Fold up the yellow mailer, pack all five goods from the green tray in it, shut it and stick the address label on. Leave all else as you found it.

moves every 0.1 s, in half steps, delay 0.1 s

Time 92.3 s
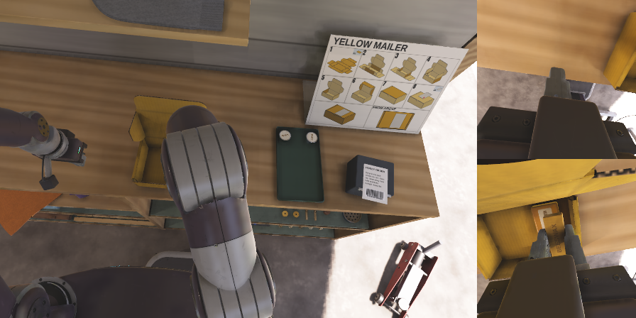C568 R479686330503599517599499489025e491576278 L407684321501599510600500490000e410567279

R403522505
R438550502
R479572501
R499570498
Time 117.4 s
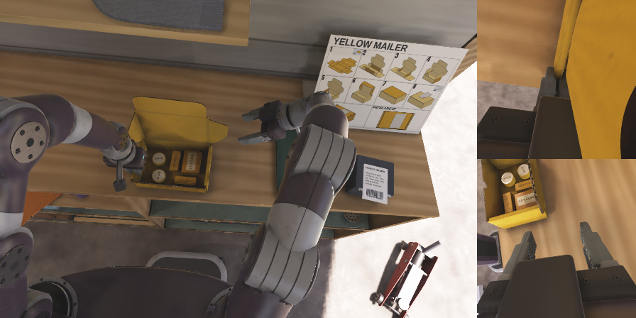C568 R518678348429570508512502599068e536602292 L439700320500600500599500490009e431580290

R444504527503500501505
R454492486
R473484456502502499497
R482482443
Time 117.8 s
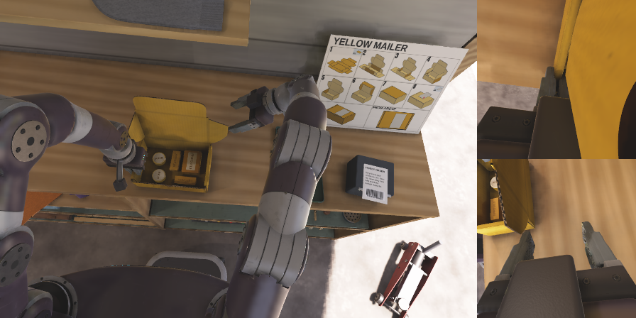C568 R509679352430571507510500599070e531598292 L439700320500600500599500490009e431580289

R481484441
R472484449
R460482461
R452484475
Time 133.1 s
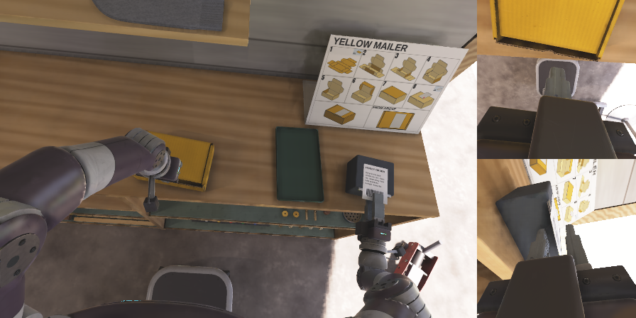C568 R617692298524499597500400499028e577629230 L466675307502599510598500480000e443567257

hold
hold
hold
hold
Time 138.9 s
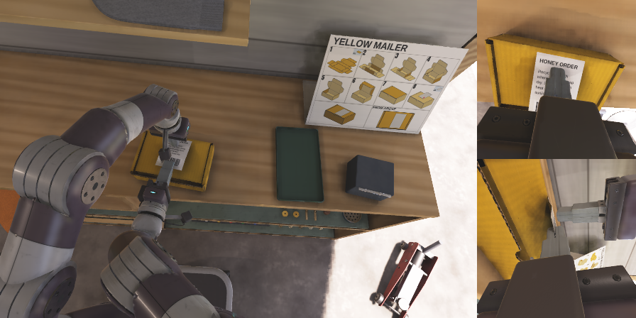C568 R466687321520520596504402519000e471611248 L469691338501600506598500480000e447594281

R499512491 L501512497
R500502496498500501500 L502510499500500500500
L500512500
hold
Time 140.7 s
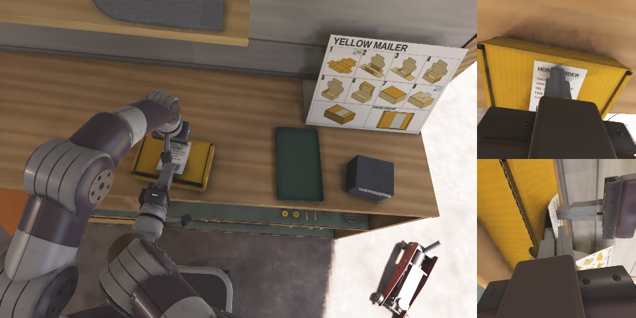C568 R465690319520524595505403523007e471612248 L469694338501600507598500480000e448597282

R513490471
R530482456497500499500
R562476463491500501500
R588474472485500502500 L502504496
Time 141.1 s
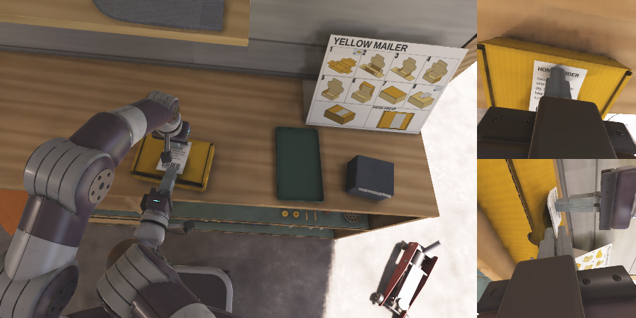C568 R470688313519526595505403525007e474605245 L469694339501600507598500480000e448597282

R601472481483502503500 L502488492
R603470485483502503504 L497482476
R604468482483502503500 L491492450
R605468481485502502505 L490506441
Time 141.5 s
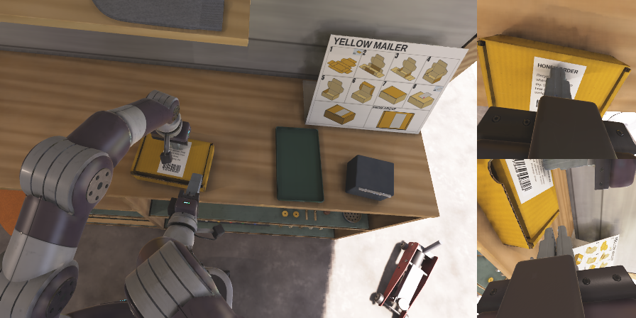C568 R491682309518538591508408538010e491590244 L468692335501600507598500480000e447591279

R606468485485502502500 L494510464
R609466490485502502504e584442496 L498512489e500502500
R608468493485502502500e581444498 L500514500e500508504
R591474492489502502500e567456495 L498512501e500508504
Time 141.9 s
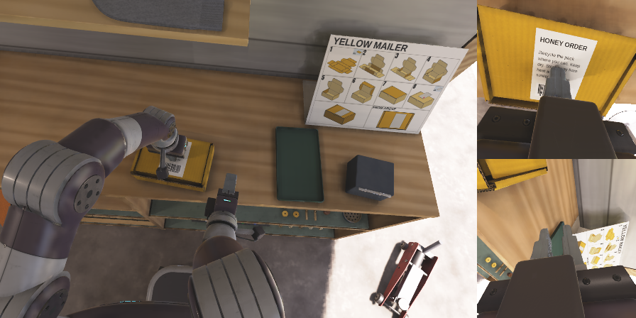C568 R514675305517549585510413548020e510577242 L467694329501600507598500480000e447590278

R549486492496502500500e533478496 Le500510504
R515496498
hold
hold
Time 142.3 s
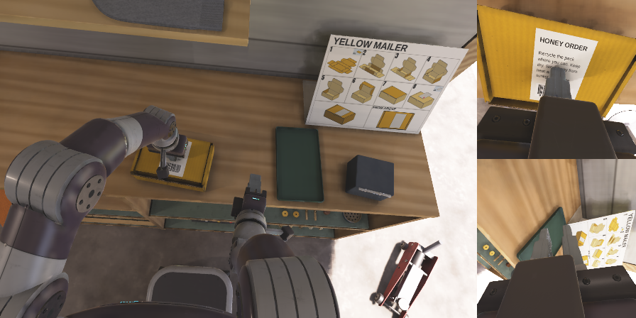C568 R524672304517552584511415551020e514575241 L467694329501600507598500480000e447590278

hold
L499504498
L499488494
L496480479
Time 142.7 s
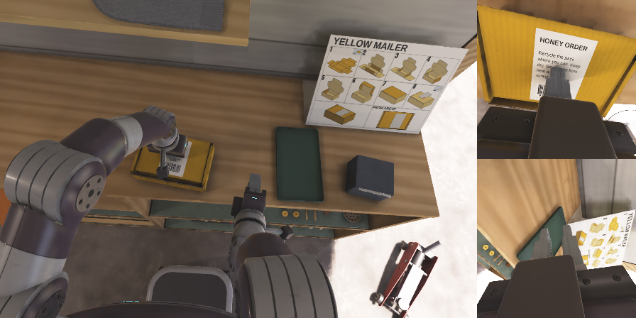C568 R524673304517552583511415551020e514575241 L467694329501600506598500480000e447590278

L493490453
R500496496500500500500 L491506442
L493512465
L497512490
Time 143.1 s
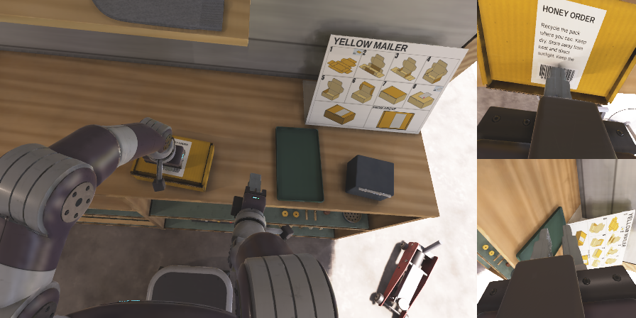C568 R524672304517552583511415551020e514575241 L465694320501600507598500480000e447584274

L497512499
L499510498
L499512498
hold
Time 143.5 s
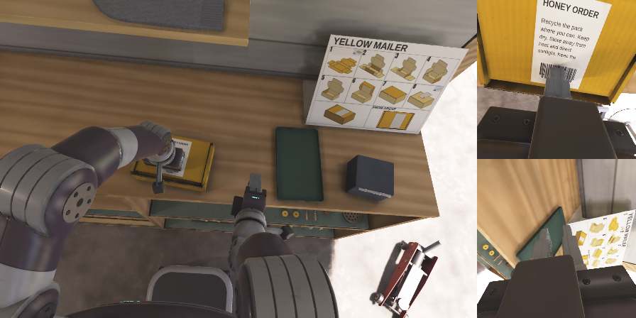C568 R524672304517552583511415551020e514575241 L465695320501600507598500480000e447585274

hold
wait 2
L497500499
L493472500
L477446500502500499514
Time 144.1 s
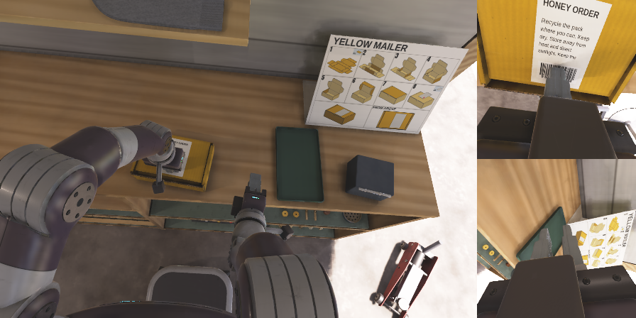C568 R524673304517552583511415551020e514575241 L465694320501600506598500480000e447585274

L450442502504500500508
R497498495 L429454503504500500496
L419464505504500500500
L414468505503500501505
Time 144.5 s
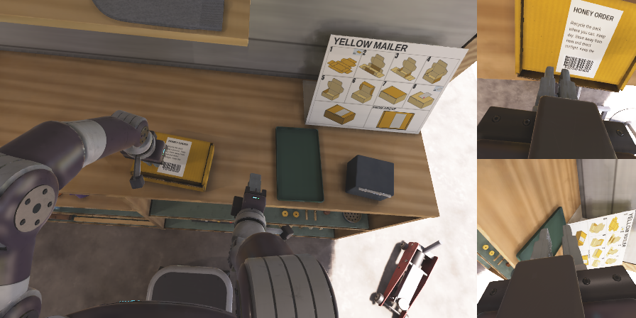C568 R524673304517552583511415551020e514575241 L454683321502600510598500480010e439577270

L414468505503500501500
L416468504504500500505
L416466504504500500500
L429470503504500502500
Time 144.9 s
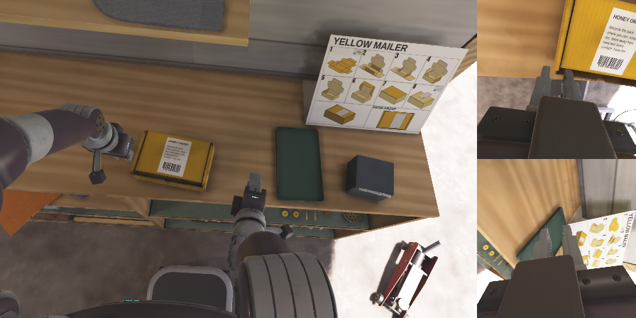C568 R524673304517552583511415551020e514575241 L435676323503599513598499480020e429571266

L463484501
hold
hold
L501498497500500500500
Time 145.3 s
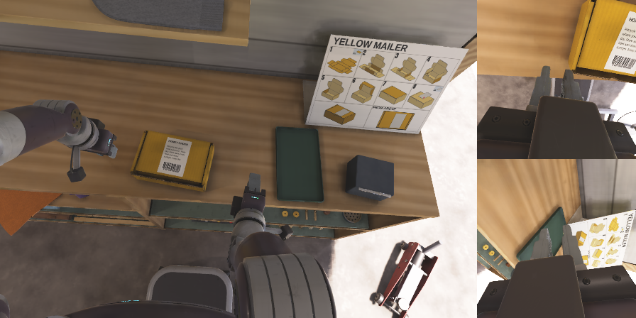C568 R523673304517552583511415551020e514575241 L428673324502599514598500480020e424569264

hold
hold
hold
hold
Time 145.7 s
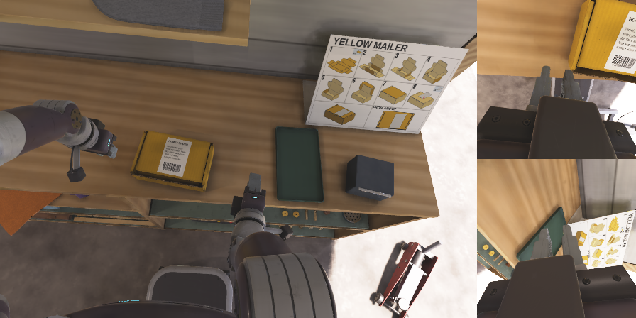C568 R523673304517552583511415551020e514575241 L428673323503599514598500480020e424569264

hold
hold
hold
hold
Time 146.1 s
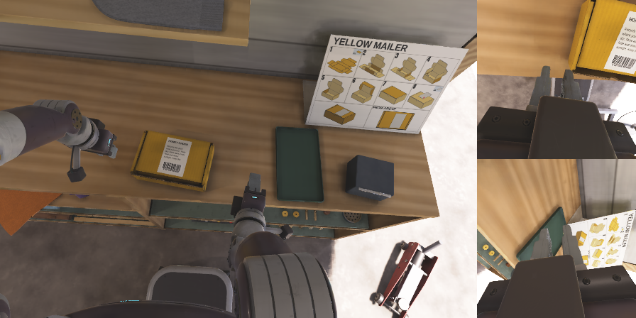C568 R524673304517552583511415551020e514575241 L428673323503599514598500480020e424569264

hold
hold
hold
hold
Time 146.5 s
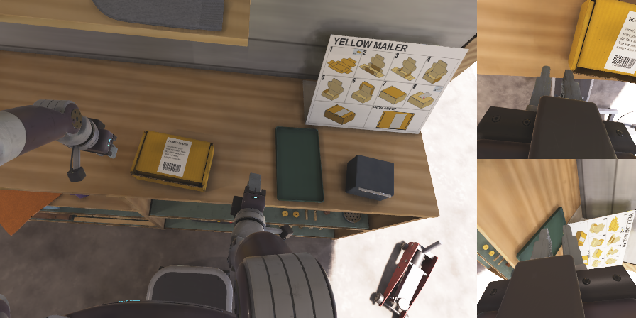C568 R523673304517552583511415551020e514575241 L428673323503599514598500480020e424569264

done
